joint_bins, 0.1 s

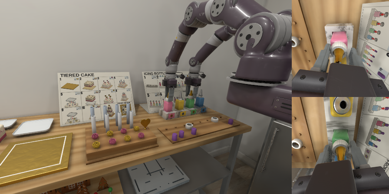R joints -18 56 17 67 0 41 -84, 534 -35 126, 0 0 -100, 98 21 0, 47. L joints -6 51 19 72 0 37 85, 534 142 127, -1 0 -100, 98 -20 -1, 47. Torso joints 845. Base. Camera -160 608 376, 87 -39 -29, -40 -92 3

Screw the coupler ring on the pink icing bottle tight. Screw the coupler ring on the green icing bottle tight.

128 128 129 128 128 127 86 128 128 127 129 128 128 127 170 129 128 128 128 128
